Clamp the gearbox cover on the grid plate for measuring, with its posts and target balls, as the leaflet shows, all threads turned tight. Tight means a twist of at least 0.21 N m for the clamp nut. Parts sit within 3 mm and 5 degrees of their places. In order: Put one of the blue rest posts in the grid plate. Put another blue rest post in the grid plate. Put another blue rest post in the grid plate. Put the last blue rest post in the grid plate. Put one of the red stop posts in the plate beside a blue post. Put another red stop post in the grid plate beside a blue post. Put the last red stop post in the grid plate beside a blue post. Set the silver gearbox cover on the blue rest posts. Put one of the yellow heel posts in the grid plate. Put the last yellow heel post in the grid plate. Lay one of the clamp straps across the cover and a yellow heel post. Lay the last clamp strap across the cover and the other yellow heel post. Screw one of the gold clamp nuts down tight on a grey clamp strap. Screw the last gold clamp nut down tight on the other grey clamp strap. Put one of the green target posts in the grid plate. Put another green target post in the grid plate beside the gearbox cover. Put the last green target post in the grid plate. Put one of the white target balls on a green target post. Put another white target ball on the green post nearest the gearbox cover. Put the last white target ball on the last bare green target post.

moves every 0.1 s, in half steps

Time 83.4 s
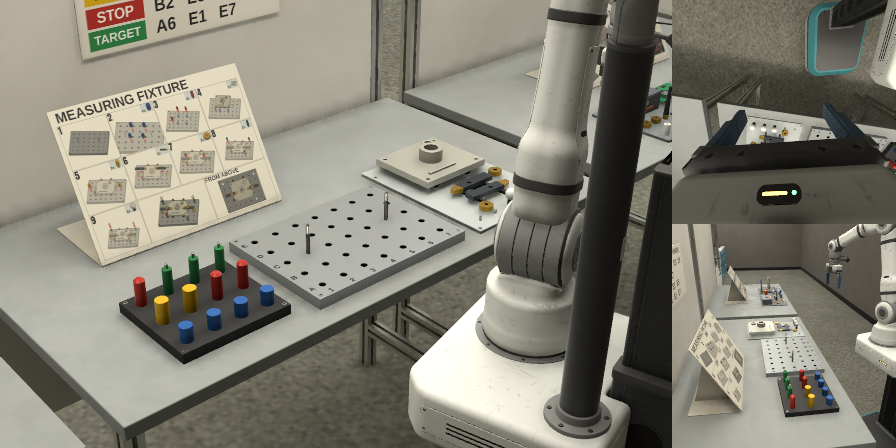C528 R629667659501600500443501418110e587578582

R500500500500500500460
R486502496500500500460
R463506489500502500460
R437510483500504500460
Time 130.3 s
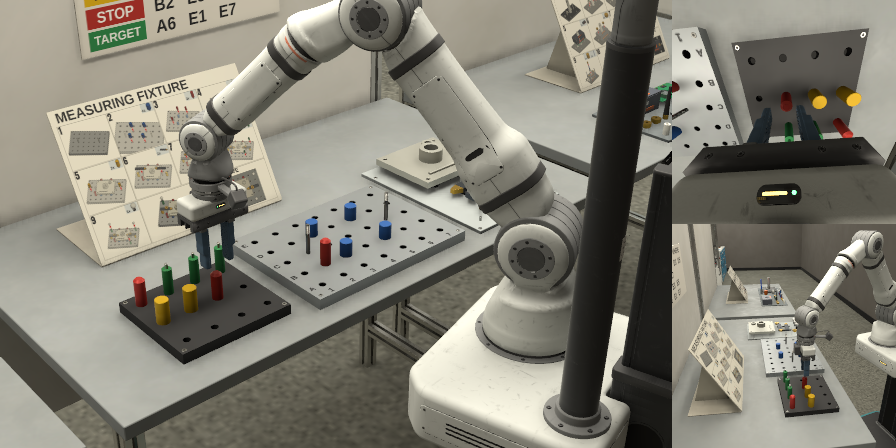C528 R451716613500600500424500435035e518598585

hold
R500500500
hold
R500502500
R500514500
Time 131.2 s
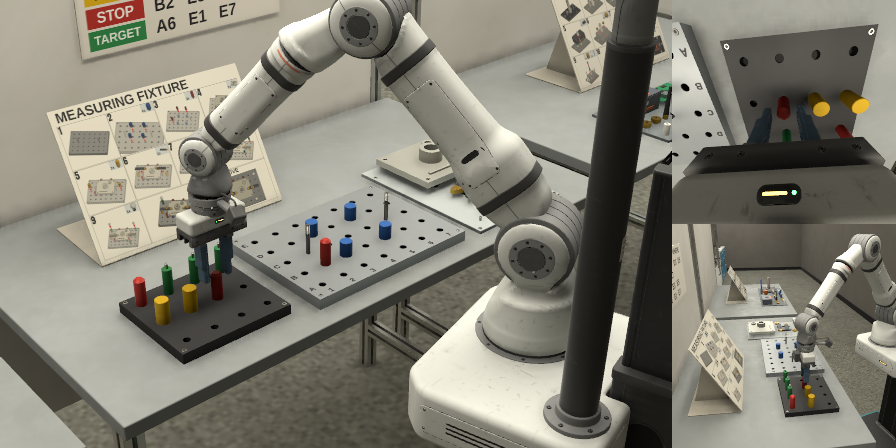C528 R451722612500600500424500435035e515601587

R500532500
R500520500
hold
hold
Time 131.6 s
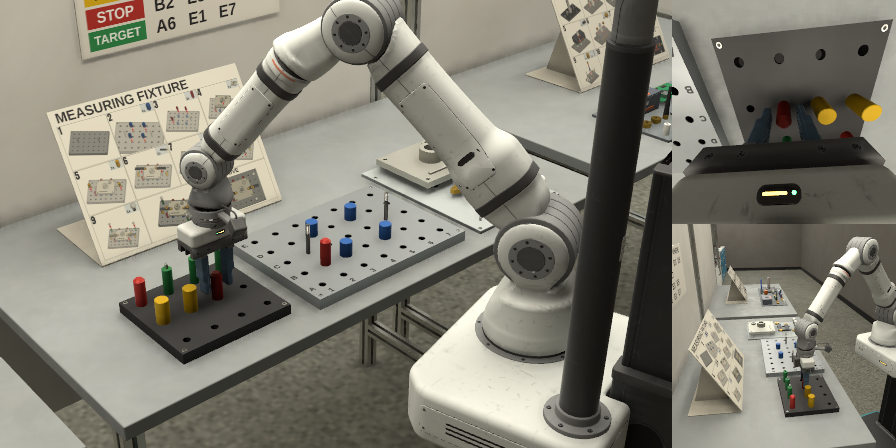C528 R451727613500600500424500435035e512603588

R502498499500500500465
hold
R500500500
hold
hold
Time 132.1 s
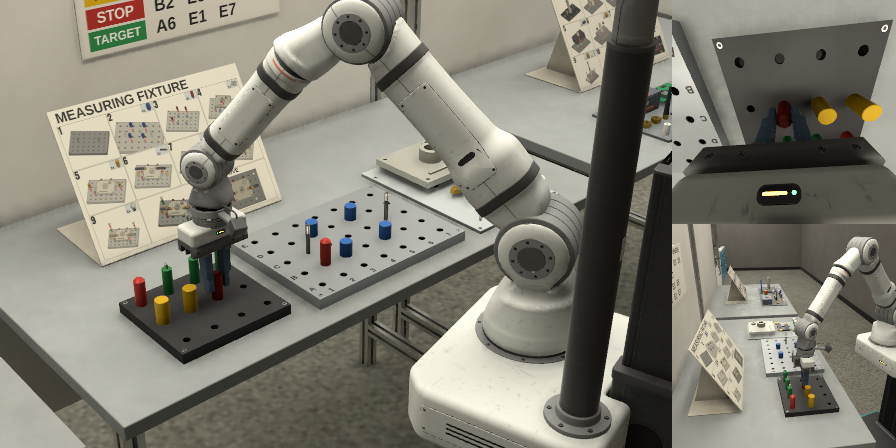C528 R451727613500600500424500435020e512603588

hold
hold
hold
R500474500
R503448501
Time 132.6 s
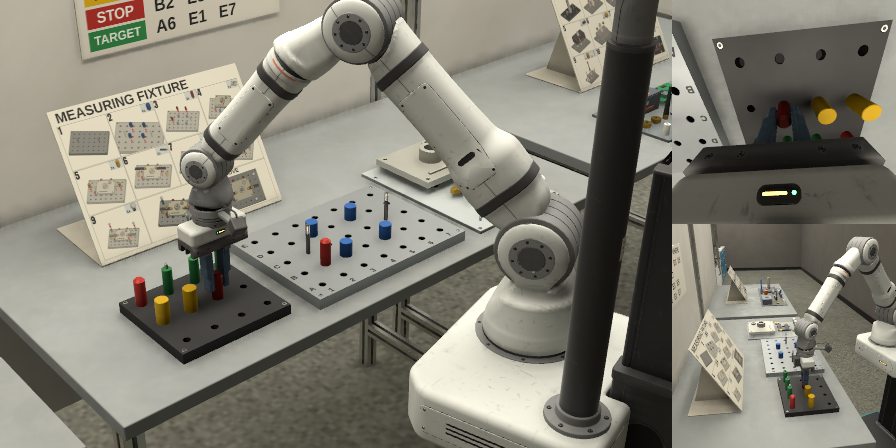C528 R451726613500600500424500435019e513603587

R509432516
R519438538
R531454563
R542470583
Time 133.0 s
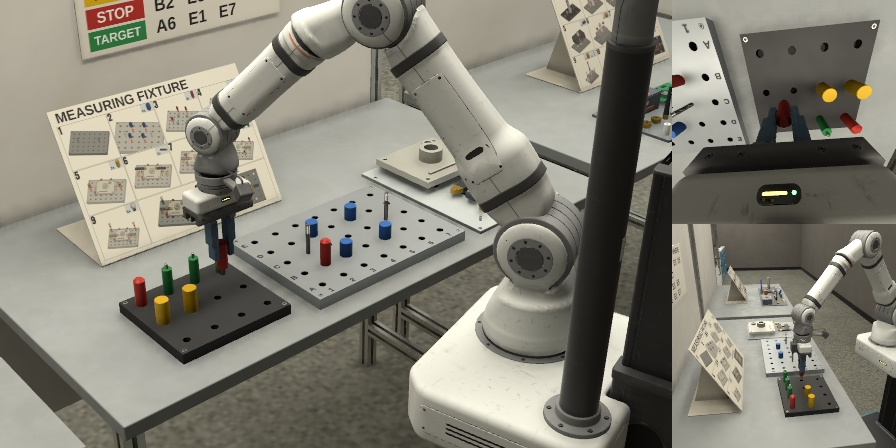C528 R454713620500600500424500435019e520597588

R547484592
R548492596
R548500596
R548506594
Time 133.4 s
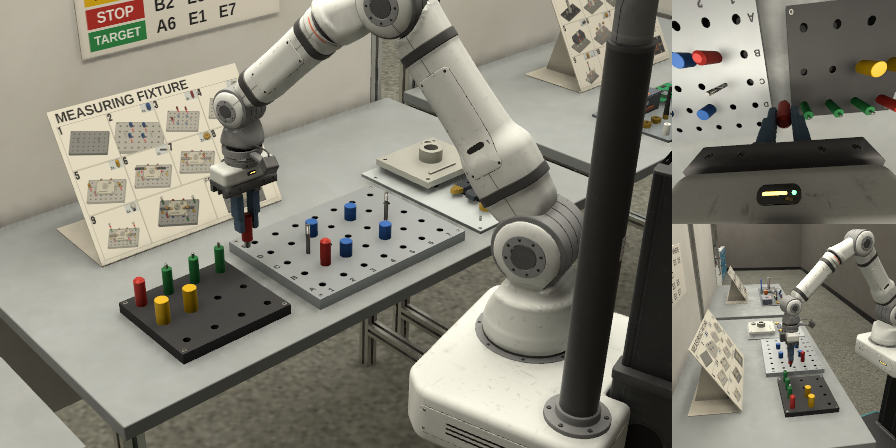C528 R464711639500600499424500435019e525597597

R546510594
R546512594
R548516594
R547518592
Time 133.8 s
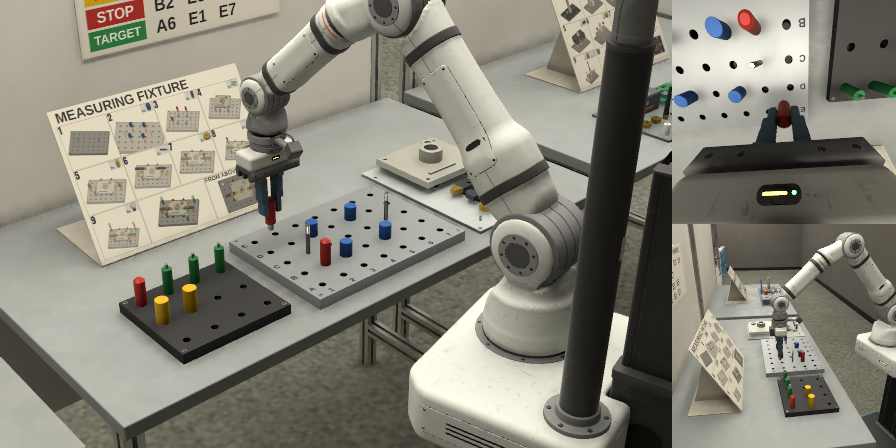C528 R472713656500600500424500435019e528600607

R543522585
R537522574
R529522558
R522520541
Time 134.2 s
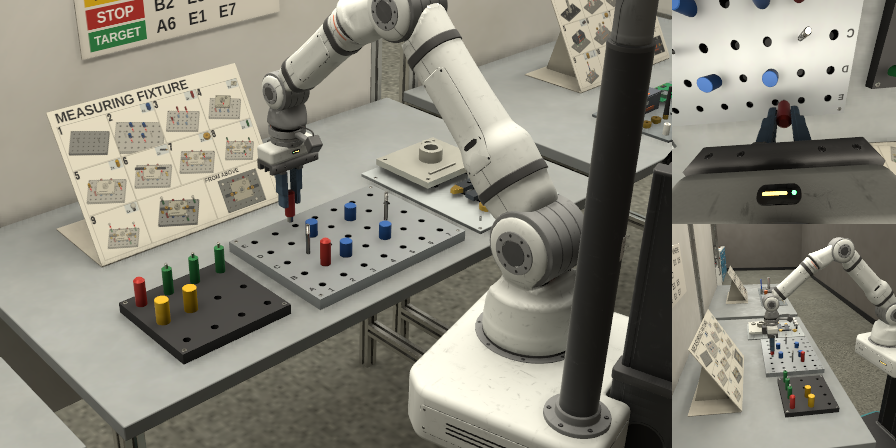C528 R481719674500600499424500435019e530606616

R511514522
hold
hold
hold
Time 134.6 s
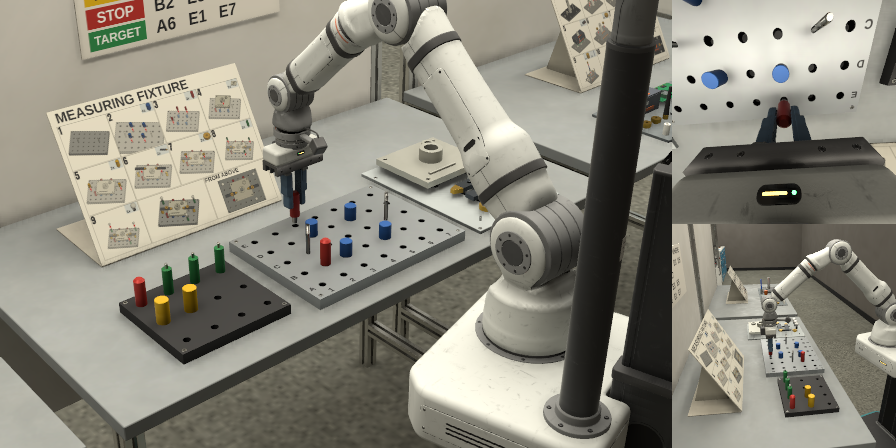C528 R483721676500600500424500435019e530607618

hold
R500504500
R500510500
R500516500
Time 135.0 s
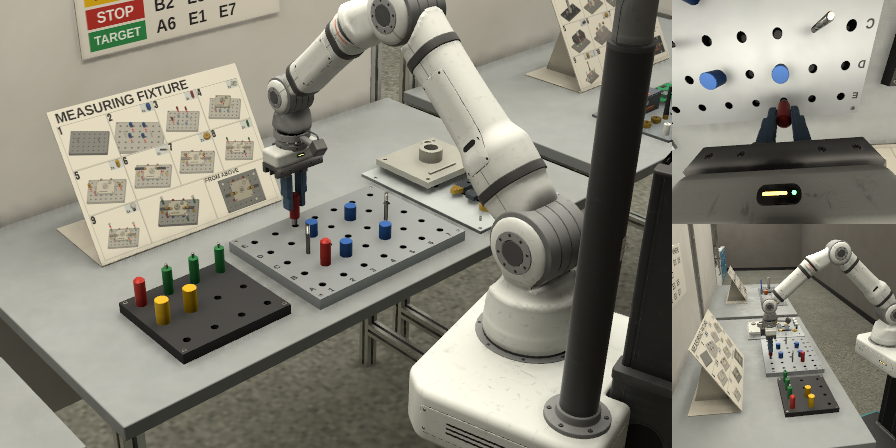C528 R483722676500600500424500435019e530608618

R500518500
R500522500501500502500
R500526500
R500518500
